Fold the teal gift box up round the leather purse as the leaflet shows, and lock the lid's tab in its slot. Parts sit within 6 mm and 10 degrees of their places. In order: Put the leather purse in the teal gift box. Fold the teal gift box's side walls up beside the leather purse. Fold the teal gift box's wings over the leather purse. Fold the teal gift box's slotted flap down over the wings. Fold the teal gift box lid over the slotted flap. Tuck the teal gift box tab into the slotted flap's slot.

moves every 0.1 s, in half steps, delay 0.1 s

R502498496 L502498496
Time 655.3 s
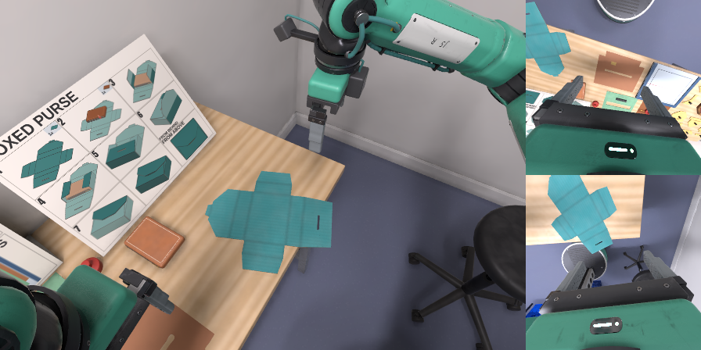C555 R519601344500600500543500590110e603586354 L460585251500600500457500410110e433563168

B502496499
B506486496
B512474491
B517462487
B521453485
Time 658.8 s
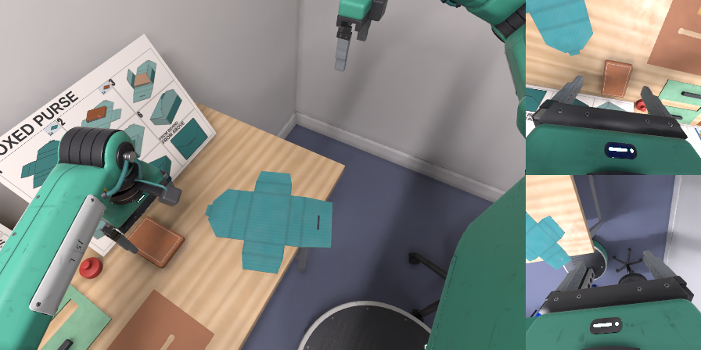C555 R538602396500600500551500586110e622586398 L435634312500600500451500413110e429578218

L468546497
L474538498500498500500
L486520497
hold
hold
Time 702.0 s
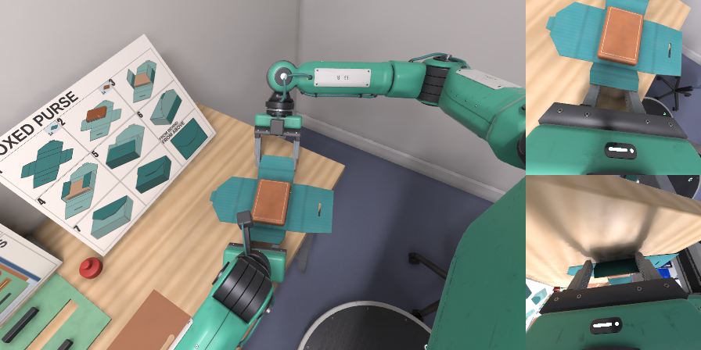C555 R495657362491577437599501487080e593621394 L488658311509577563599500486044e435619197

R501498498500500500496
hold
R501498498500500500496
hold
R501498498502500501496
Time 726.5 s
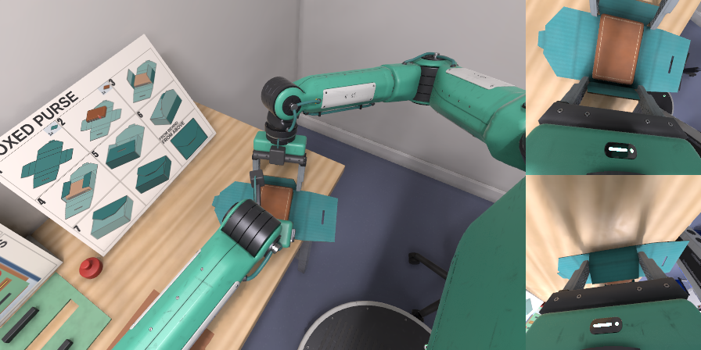C555 R496655346493593465598501482090e587620395 L491655317507591540598500482090e434609219

hold
R498502495
R499502493
hold
R498500495
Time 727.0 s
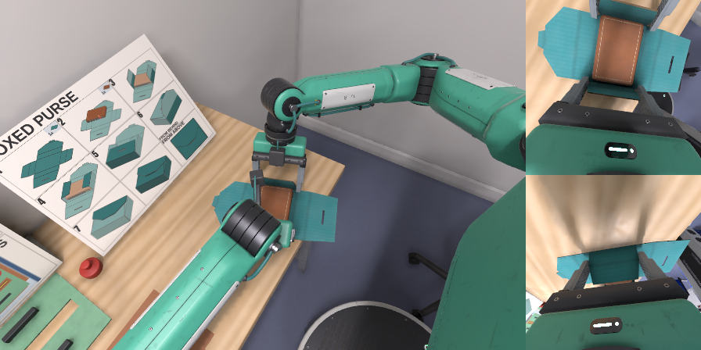C555 R496655345493593465598501482090e586620394 L491655317507591540598500482090e434609219

hold
hold
R500498500
R501498503
R502498505
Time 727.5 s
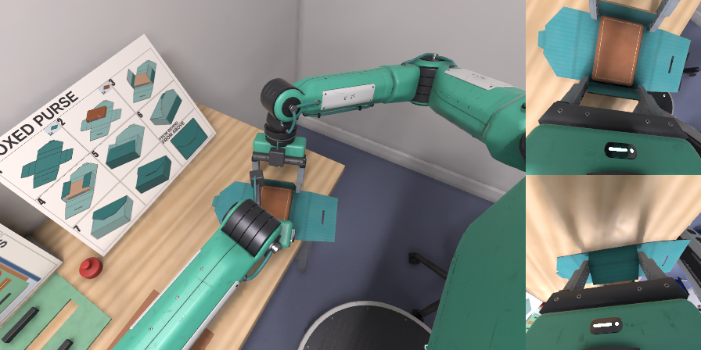C555 R496655345493593465598500482090e586621394 L491655317507591540598500482090e434609219

R503498508
R503498508
R502498505500500500514 L501500498500500500512
R501498503500500500512
hold
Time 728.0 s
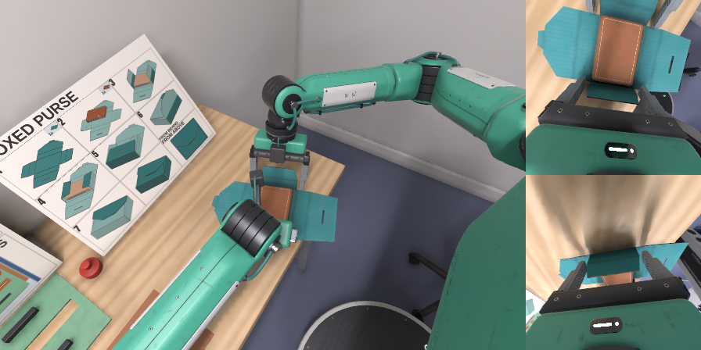C555 R496655347492593464598501481104e588620395 L491656317507592540598500482102e434609219

hold
hold
hold
R501496498495500502500 L500496496507500499500
R502494501487500503500 L500492496513500497500
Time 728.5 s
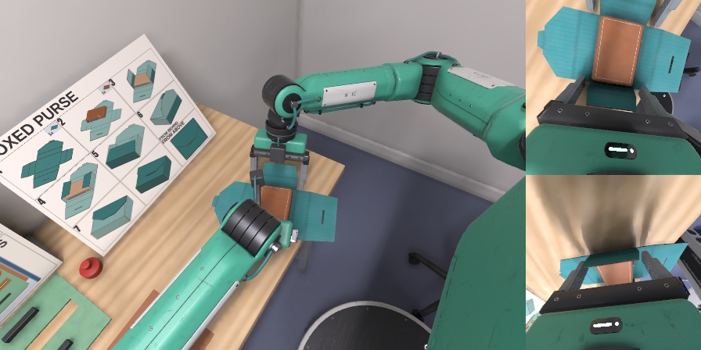C555 R496655347492593464598501481102e588620395 L491656318508591540598500481102e434609219

R503492504482500504500 L501490494517500497500
R503490504479500505500 L501488494520500496500
R503488504478500504500 L500488491522500496500
R502488505476498504500 L499486493524500496500
R502488505473498504500 L500486491525500495500
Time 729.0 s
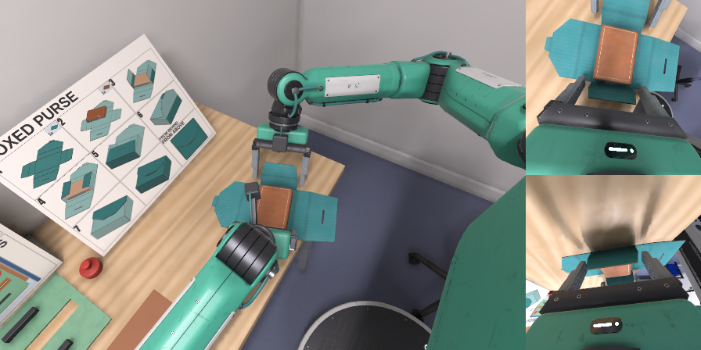C555 R497653349489584448598501481102e593620395 L491653316510582556598500482102e434613210

R502486505472500506497 L500486491525500495500
R503488504473500504497 L500486491524500496500
R502486505475500505497 L499486493524500496500
R503488504476500504500 L499486493522500496500e506516456
R502488505478500504500 L499486493521500495500
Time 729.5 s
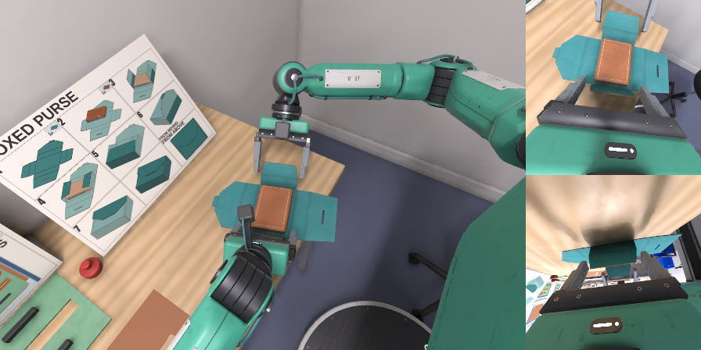C555 R497650351486568428598501481099e597622394 L490649315513567573598500482102e435619196

R503490504480500504500 L499488493518500496500
R503490504485500504500 L501490494514500498500
L500494496509500500500
hold
R499498497500500500500
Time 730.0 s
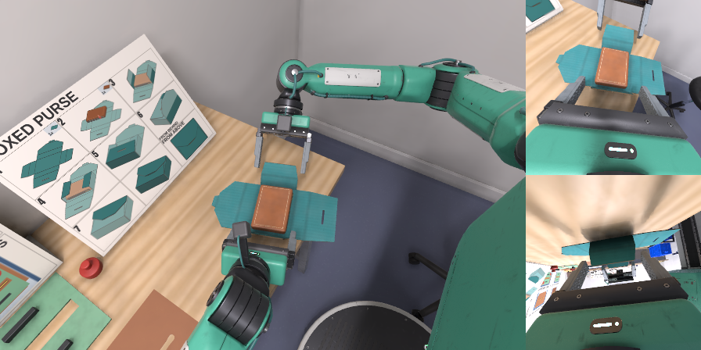C555 R498648353484557420598501481099e599624392 L490647314515558580598501482102e437623188

hold
R501498498500500500497 L502500496501500498497
hold
L501498498500500500497
R502498496500500500497
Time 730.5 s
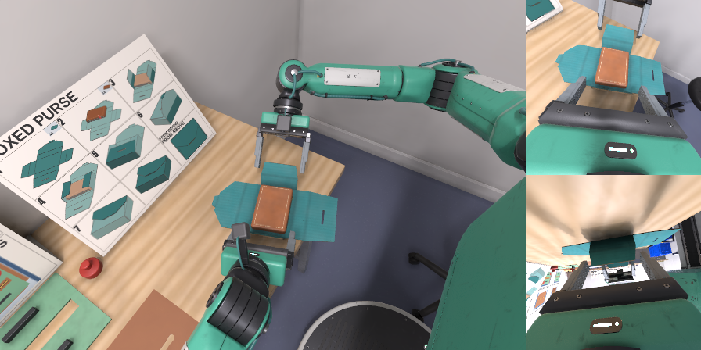C555 R497648353484557419598501481096e599624392 L490647314515557581598500482096e438623188

L501498498500500500497
R501498498500500500497
L501498498500500500497
R501496498502500501497
L501498498500500500497
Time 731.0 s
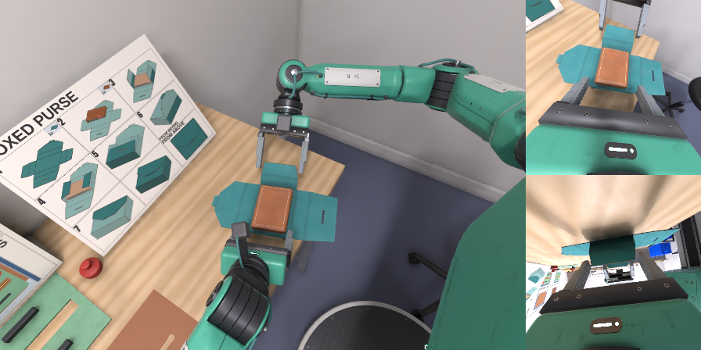C555 R498648352484557419598501481087e599624392 L490647314515557580598500482090e437623188

R501498498500500500497 L502498496
L502498496500500500497
R502498496500500500497
L501500498502500501497
R501498498500500500497
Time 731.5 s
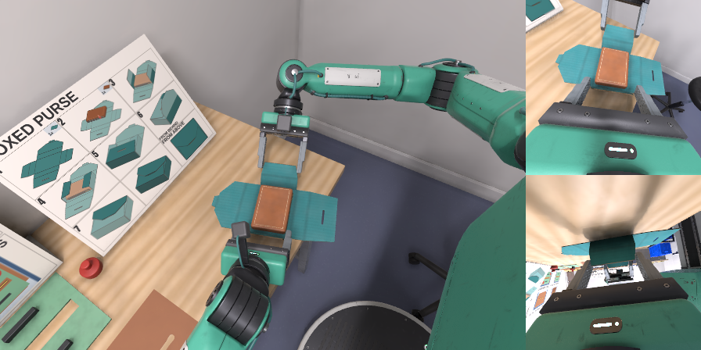C555 R498648352484557420598501481082e599624392 L490647314515558580598500482081e437623188

L501498498500500500497
hold
hold
hold
R499496493 L501498498
R499494488 L502496501
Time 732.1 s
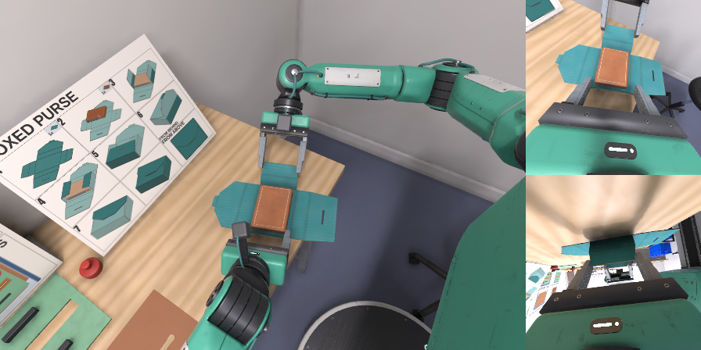C555 R498648353484557419598501481081e599624392 L490647314515557580598500482080e437623188

R498492486 L504494506
R499492484 L504494511
R497494483 L504496513
R498496481 L504498513
R496498480 L504500513
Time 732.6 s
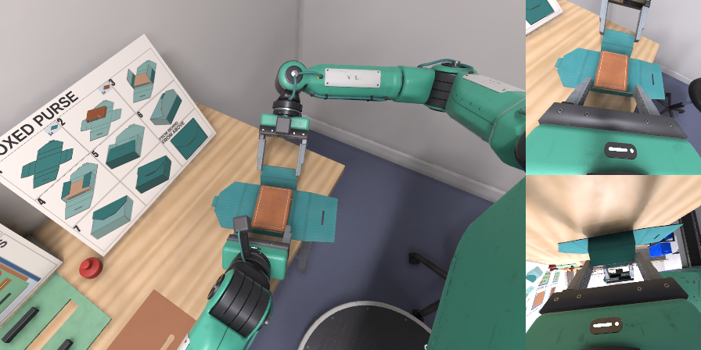C555 R497647349484557419598501481081e598624392 L490646316515557581598500482080e437624191

R496502480 L503502513
R498504481 L503506513
R497508483 L503510513
R497512483 L504512511
R498514486 L503516508
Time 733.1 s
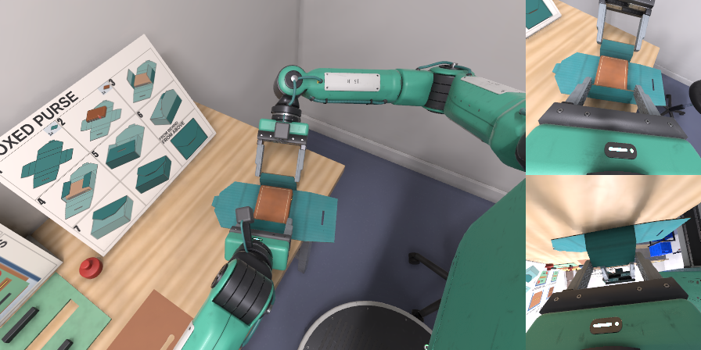C555 R496646345484557419598501481081e597626392 L491646320515557581598500482080e438625195

R499516488 L501518507e500500509
R500520491 L502520505
R501520494 L501522503
R501518498 L500520500
hold
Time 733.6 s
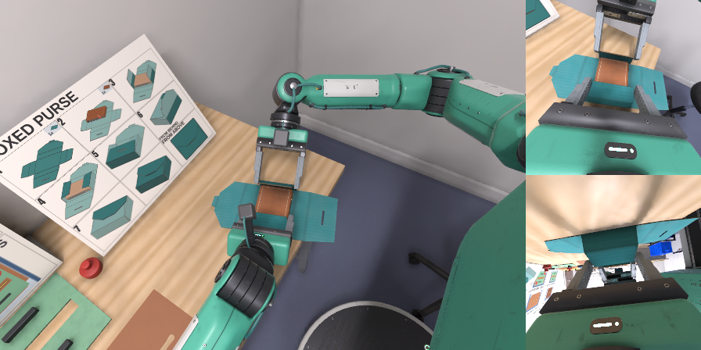C555 R496649342484556419598501482082e597627391 L492649323515556581598500482082e439626198

hold
hold
R501504498 L502504496
R501506498 L502506496
R502506501 L500508496
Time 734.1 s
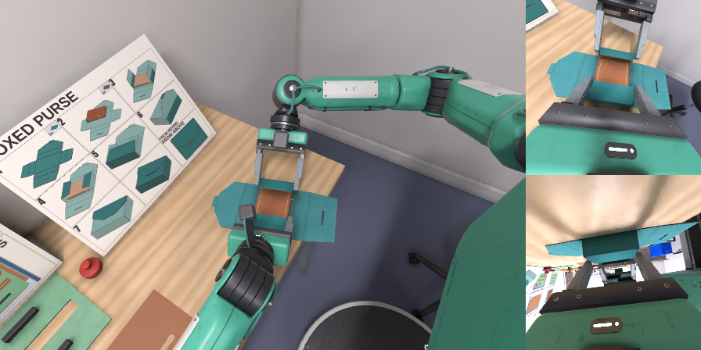C555 R495650342484557419598501482081e597627391 L492650323515557581598500482081e439626198

R503506504 L501508494
R503508504 L500506491
R503506504 L500504491
R503504504 L500504491
R502504505 L500504491
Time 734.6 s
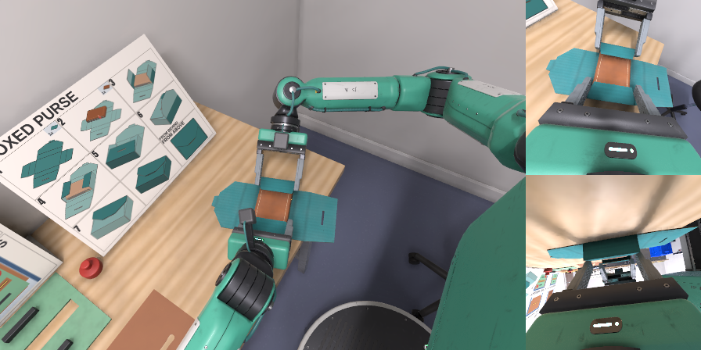C555 R496652343484557419598501481081e597628391 L491652322515557581598500482081e439627196

R503504504
L502502496
hold
hold
hold
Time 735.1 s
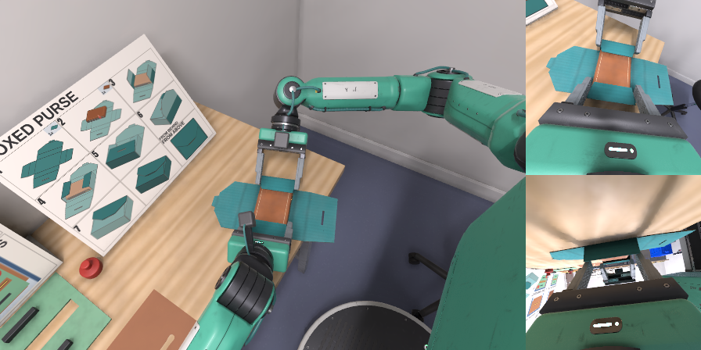C555 R496653344484557419598501481081e598628391 L491652321515557581598500482080e439627195

R501496498 L501498498
R502494501 L501496498
R502490501 L501494498
R501488503 L502492496
R503486504 L500492496
